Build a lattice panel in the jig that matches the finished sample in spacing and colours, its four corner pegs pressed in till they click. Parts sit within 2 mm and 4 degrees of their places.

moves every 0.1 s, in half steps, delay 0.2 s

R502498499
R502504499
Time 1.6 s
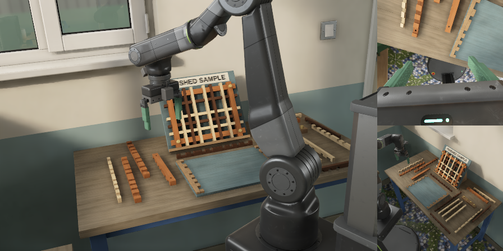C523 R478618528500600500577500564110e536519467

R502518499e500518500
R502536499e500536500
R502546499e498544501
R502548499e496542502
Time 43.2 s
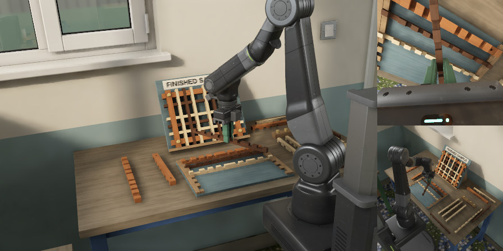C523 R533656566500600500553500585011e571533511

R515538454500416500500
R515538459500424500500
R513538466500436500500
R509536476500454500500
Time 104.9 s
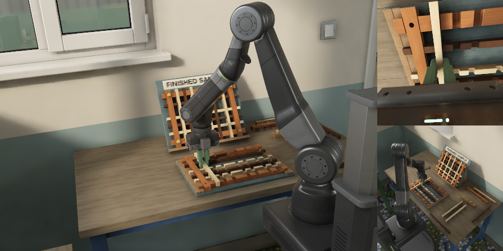C523 R508674559500600499596500529011e547542519

hold
R501500502
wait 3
R501500497
R501502497
R502502495
R504502494
R504502494
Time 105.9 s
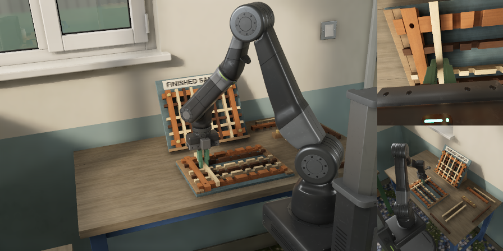C523 R508674560500600500596500529011e547542519

hold
R503500497
R502500499
hold
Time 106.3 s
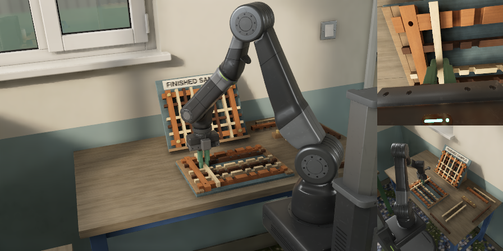C523 R509674559500600499596500529011e547542518

R501500502
hold
R501500502
hold
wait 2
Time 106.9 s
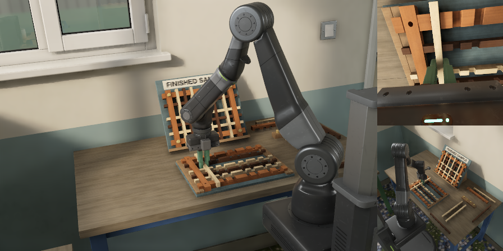C523 R509675559500600499596500529011e547542519

R501502502
R501506502
R501508502
R501508502
R501506502
hold
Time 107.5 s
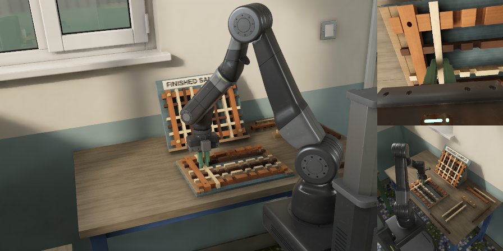C523 R509676559500600499596500529011e545543520

hold
R501500502
R501498502500500500514
R501498502500500500507
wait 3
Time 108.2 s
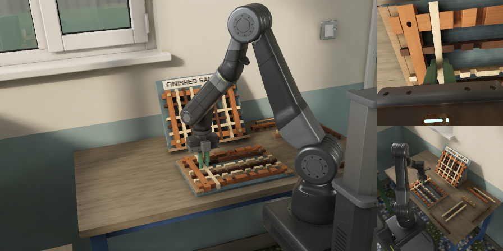C523 R508676559500600500596500529026e545543520

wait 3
R502490499
R504478498
R511460500500504500500
R524446500500508500510
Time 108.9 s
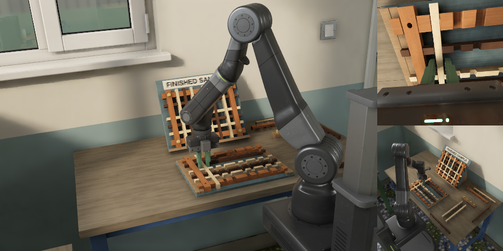C523 R508675559500600499596500529018e547542519

R547440503500518500500
R572444506500528500500
R597460508500538500500
R616480510502544499500
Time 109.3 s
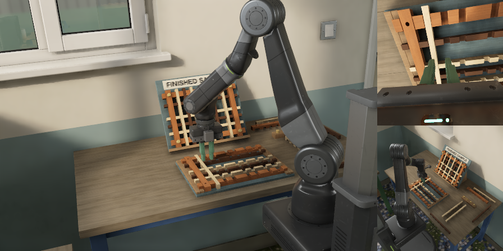C523 R516664560500600499598500520028e560536514

R626494513502546499500
R630500513500548500500
R632500512499548498500
R629498511501546497500
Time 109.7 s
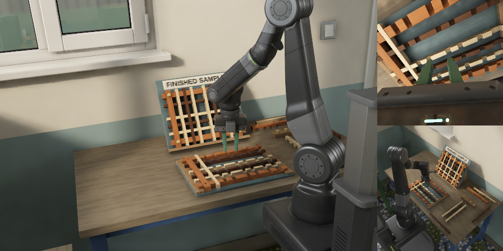C523 R540660562499600500599501487028e575532510

R629498511501546497500
R631500510501548497500
R632500512499548498500
R634498516501548497500
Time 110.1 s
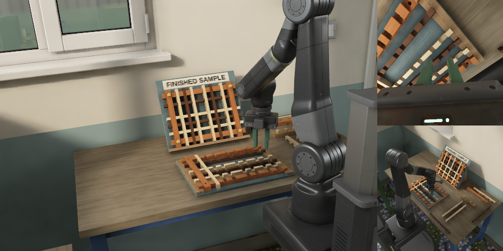C523 R568659564500600500589500454028e584530507

R635498513501548497500
R633498510501548497500
R629498511501548497500
R624498514501546497500
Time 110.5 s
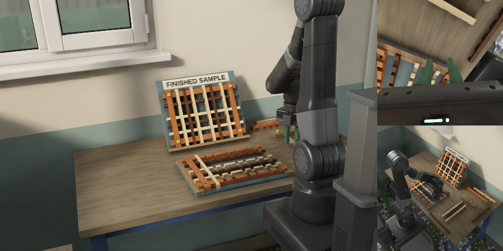C523 R597659567499600500566500425028e590530508

R610500511499540498500
R591502508498534496500
R564502507500524496500
R539500505501514497500
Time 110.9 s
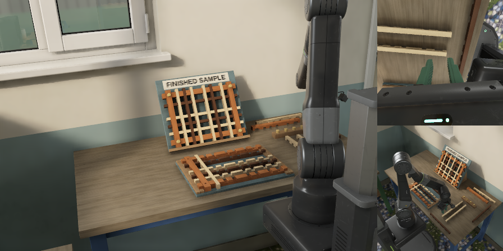C523 R622659569499600500539500408028e596531514

R517500504499508498500
hold
R500500500
hold
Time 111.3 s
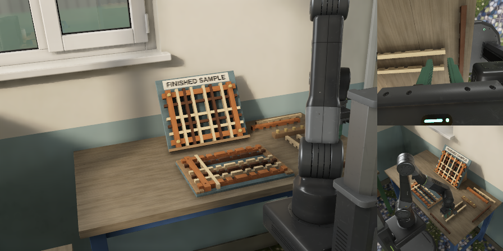C523 R629659570500600499529499404028e598532517

hold
hold
R496500500
hold
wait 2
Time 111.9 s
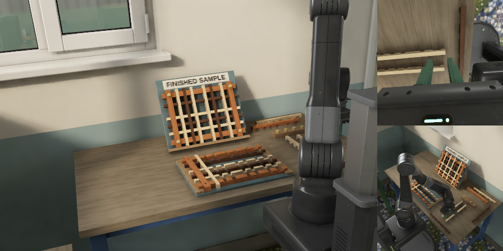C523 R629659570500600499530499404028e597532517

R503500488
R508504474
R514510461
R516516452
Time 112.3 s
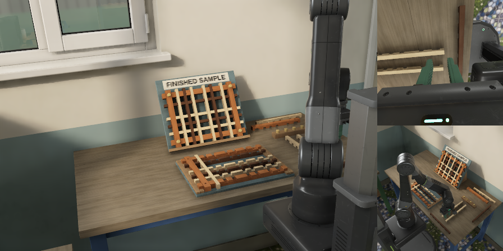C523 R630660567500600500530499404028e598531515

R516528452
R512536458
R509544470500500500500
R505550482
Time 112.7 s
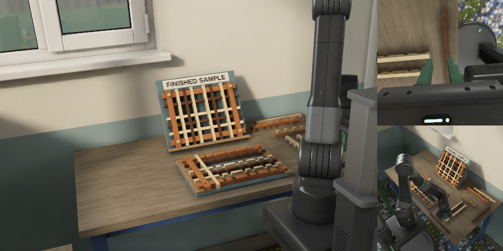C523 R633665557500600500529500404028e599532515

R504550494
R502542499
R500530500
R497518499
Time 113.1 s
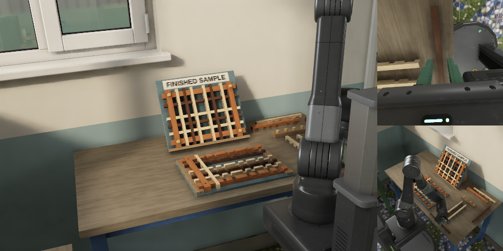C523 R634676555500600500530500404028e604535526

hold
hold
hold
R500500500500500500472
hold
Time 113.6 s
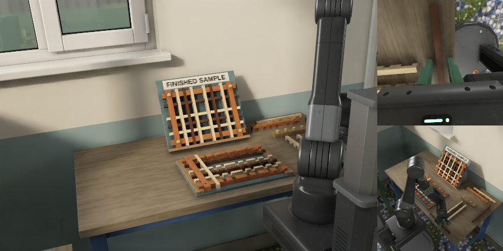C523 R634678555500600500530500404028e605536528

hold
hold
hold
hold
hold
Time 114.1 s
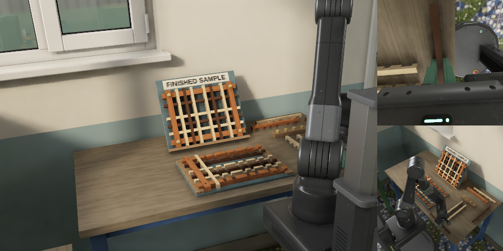C523 R634678555500600500530500404011e605536529

hold
R497490499
R496478500
R491460500502498499500
R484448498500494500500
R462446497500484500500
R437454501500474500500
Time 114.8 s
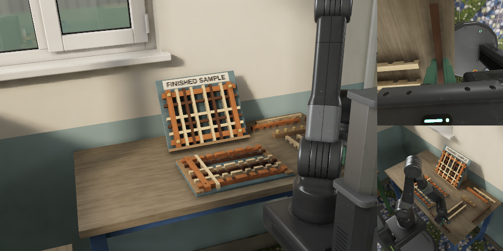C523 R633672555500600500531500405011e601533519

R410472504500464500500
R389490507499456503500
R374500507499452503500
R365500506501452502500
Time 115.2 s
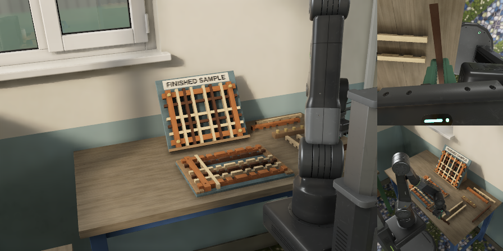C523 R618664556501600500550500414011e593530507

R365500505499452503500
R367500506499450503500
R368500507499450503500
R371500509499450503500
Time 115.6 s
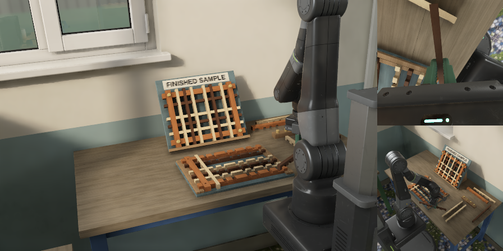C523 R590664558501600500578499437011e587530505

R371500509499450503500
R368498507500452504500
R367498506499452503500
R367500506499450503500
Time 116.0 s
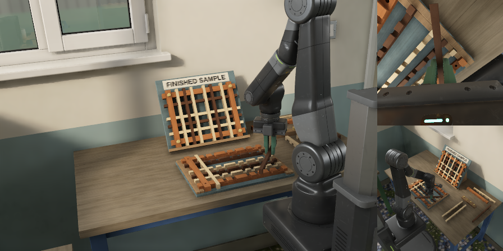C523 R562664560501600500595499470011e579531508

R367504506499450503500
R373508505499452503500
R393514505499458503500
R417520504498466501500
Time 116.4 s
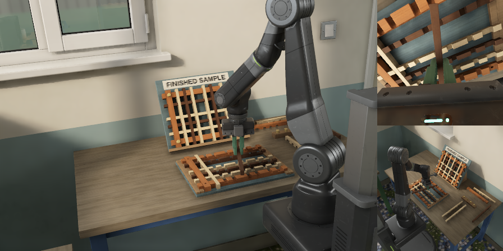C523 R533664561501600500600499506011e565534513

R444522502500476500500
R466522502501486502500
R486516502
R496510502
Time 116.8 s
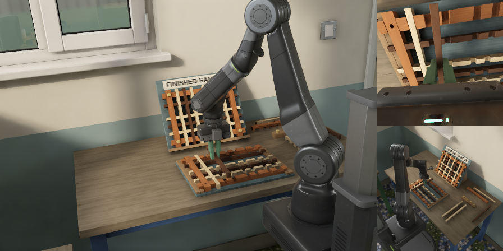C523 R517668562501600500596499528011e555538517

R500504500500498500500
hold
R502498499500500500500
hold
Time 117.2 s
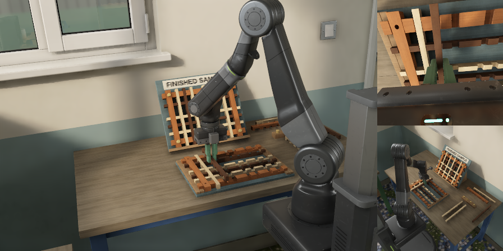C523 R516670562500600500595500530011e553539518

hold
hold
hold
R504500500
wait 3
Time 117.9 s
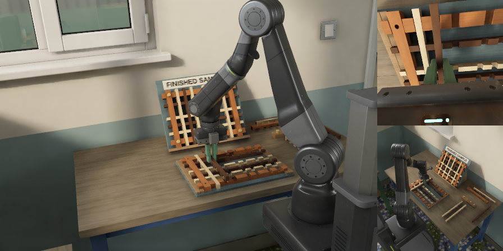C523 R516670562500600500595500530011e553539518

R501500497
R501504497
R499508498
R499510498
R499508498
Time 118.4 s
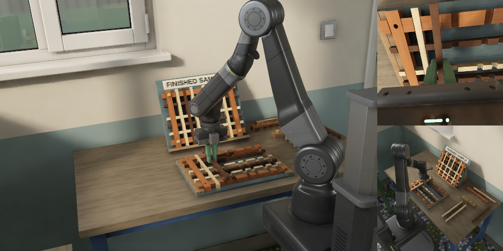C523 R516671562500600500595500530011e553539518

R502508499
R502510499
R502510499
R502508499
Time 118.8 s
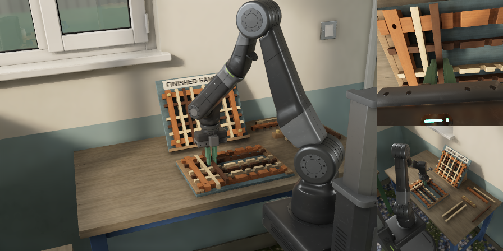C523 R516673562500600500595500530011e551540519

R502512499
R502516499
R500500500
hold
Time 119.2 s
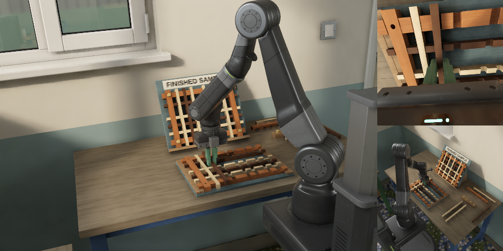C523 R516674562500600500595500530012e550540520

hold
hold
hold
hold
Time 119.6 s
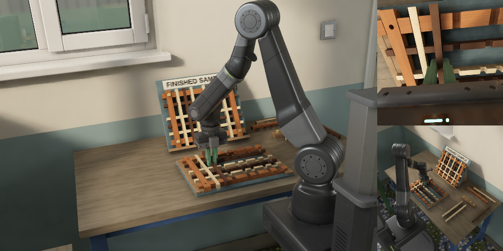C523 R516674562501600500595499530011e551541520

R500498500
R499500503
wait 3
R498500501
R497500499
R499500498
R498500496
R500500496
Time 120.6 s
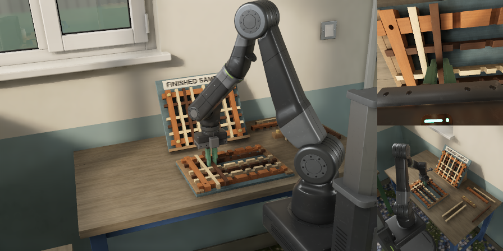C523 R516674562501600500595499530011e550541520

R500500496
R500500496
hold
hold
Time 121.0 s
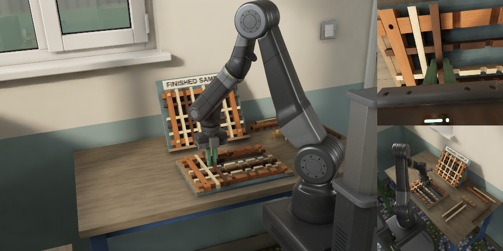C523 R516674562500600500595499530011e550541520

R499500498
R497500499
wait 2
R497502499
R497506499
R497508499
R499510498
hold
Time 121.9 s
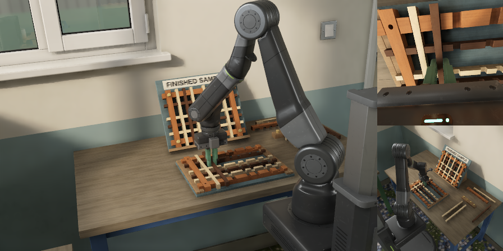C523 R516675562501600500595499530011e549541520

R499504498
hold
hold
R497500499
R498498501501500502514
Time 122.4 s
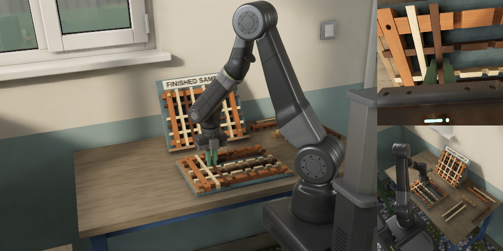C523 R516676562501600500595500530011e549541521

R498498501501500502507
hold
hold
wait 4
R502490499
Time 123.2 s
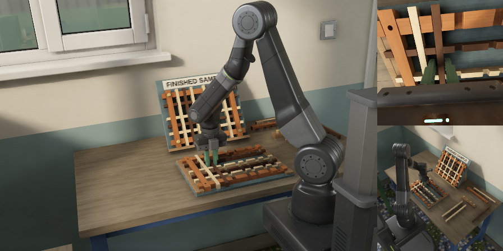C523 R516676562500600500595500530018e549541521

R504478498
R512458501
R525442507500500500510
R548430516
R574428524
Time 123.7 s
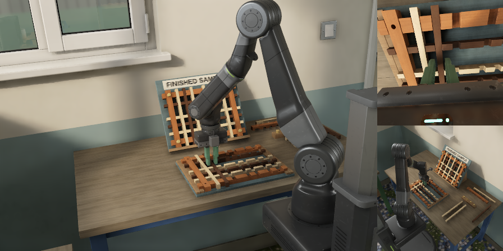C523 R517669562500600500595500530018e556538517

R600436535
R619450542499502498500
R627468547
R629484546
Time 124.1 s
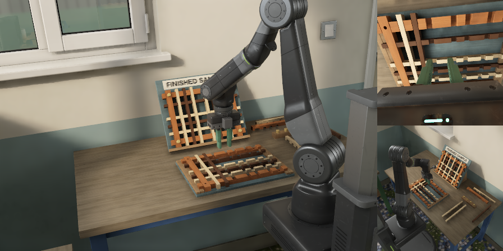C523 R535655568499600500595501530028e573532512

R628494544
R628500542
R628502544
R628504544
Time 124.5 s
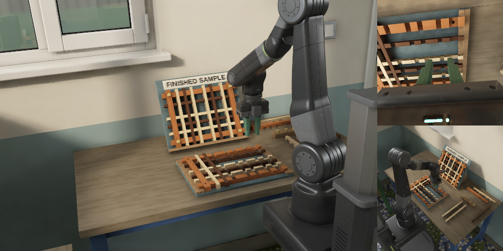C523 R562652578499600499596501529028e581531512

R629504542
R627504541
R609502535
R587500530
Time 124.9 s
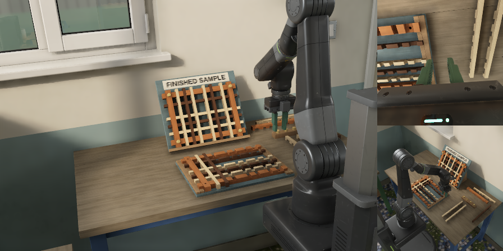C523 R589652587499600500596501529028e587532519

R559500520
R536500513
R518500505502502499500
hold
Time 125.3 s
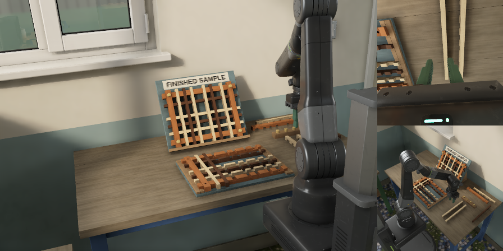C523 R606652593500600499596500529028e591534524

hold
hold
hold
hold
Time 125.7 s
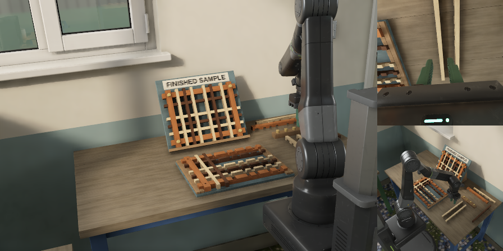C523 R607652593500600500596500528028e591534524

R497500499
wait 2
R499498498
hold
R498500496
R502510490
R504522485
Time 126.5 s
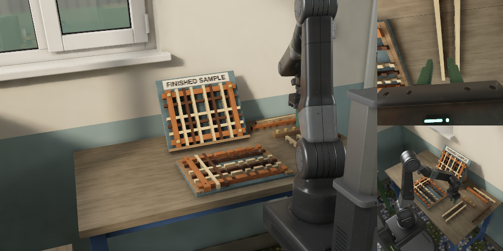C523 R607652593500600500596500528028e591534524

R506542480
R507562477
R508574479
R506576484
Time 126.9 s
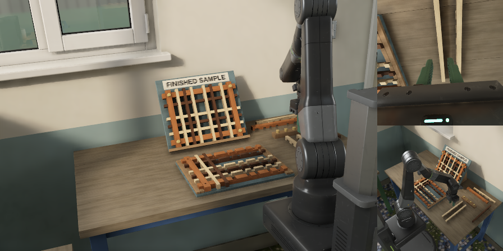C523 R608661589500600500596500528028e592535528

R504566489
R501550493
R500530496
R500516500
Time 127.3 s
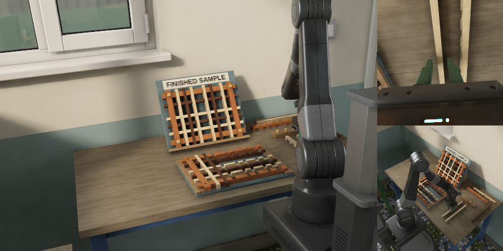C523 R609676587500600500596500528028e592539539

hold
hold
hold
R499500498500500500472
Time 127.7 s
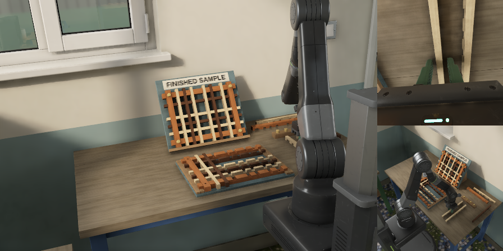C523 R609678587500600500596500528028e592540542

hold
hold
hold
hold
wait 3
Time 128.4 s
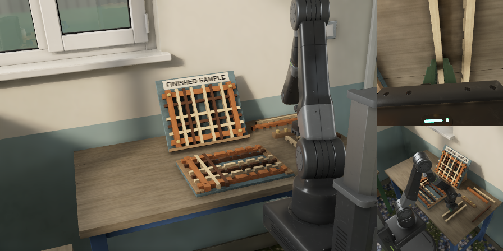C523 R609678587500600500596500528011e592540542

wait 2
R499488498
R497476497500498500500
R494458496500494500500
R489444494500486500500
R474444492500470500500
